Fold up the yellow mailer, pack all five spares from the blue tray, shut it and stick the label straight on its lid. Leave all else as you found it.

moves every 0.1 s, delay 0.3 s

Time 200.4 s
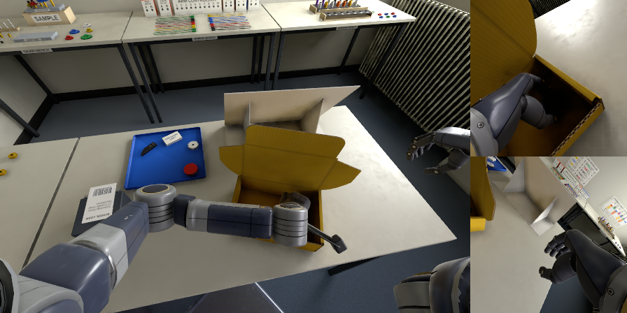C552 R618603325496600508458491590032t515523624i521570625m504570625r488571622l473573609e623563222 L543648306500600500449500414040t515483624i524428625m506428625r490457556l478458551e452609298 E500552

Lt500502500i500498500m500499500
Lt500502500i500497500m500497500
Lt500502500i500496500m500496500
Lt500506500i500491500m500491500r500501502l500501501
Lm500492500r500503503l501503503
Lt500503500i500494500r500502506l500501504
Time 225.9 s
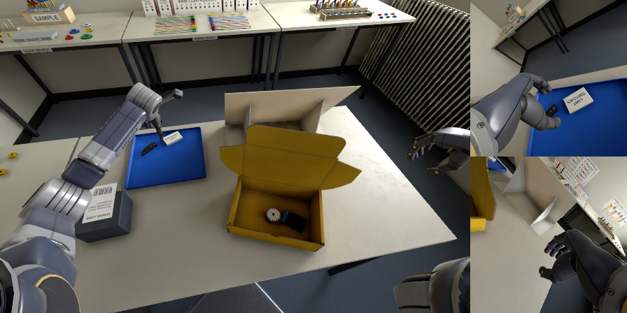C552 R618602325496600508458491590032t515523624i521570625m504570625r488571622l473573609e624563222 L425631385499600501560501420060t515491625i524416626m507416626r490460566l478461560e406597294 E500552

hold
L508514505499500499500t500498500m500502500
L516528511t501493499i500502499m500504499r500500499l501500499
L515529509t500498500i500500499m500501500r500500501l501500500
L508524504500499500500t500501500i500501500m500499500
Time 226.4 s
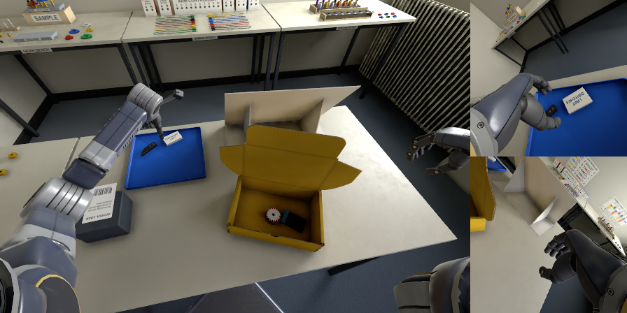C552 R618602325496600508458491590032t515523624i521570625m504570625r488571622l473573609e623563222 L425631385499600501560501420060t515491625i524416626m507416626r490460566l478461560e407597294 E500552

L503521501i500499500r500500501
L500518499
L499510499
hold
Lm500499500
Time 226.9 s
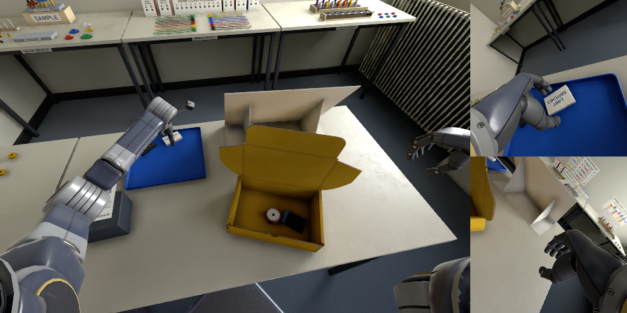C552 R618603325496600508458491590032t515523624i521570625m504570625r488571622l473573609e623563222 L431646389500600499561499420057t515489624i524417625m507417625r490460566l479461559e413600296 E500552

hold
Lt500495500i500504500m500504500
Li500505500m500505500
Lt500495500i500505500
Lt500496500i500505500m500505500
Lt500496500i500505500m500505500
Lt500496500i500505500
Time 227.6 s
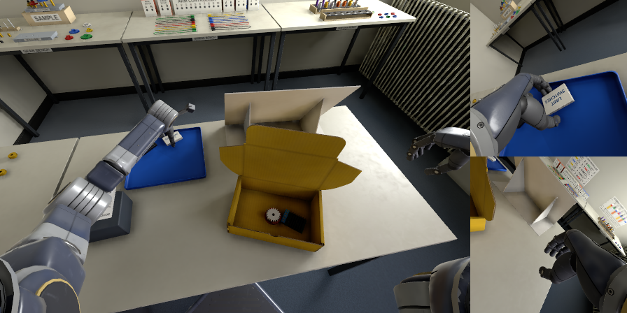C552 R618603325496600508458491590032t515523624i521570625m504570625r488571622l473573609e623563222 L431648389500600500561500420052t515487624i524419625m506420625r490460566l479461560e414601296 E500552

Lt500496500i500505500m500504500
Lt500501500i500505500m500499500
Lt500499500i501500500m500501500
L499500499t500490498i500503499m500504499r500500498l500500499
L499494499t501480496i499507499m500509498r500500497l500500497e498496502
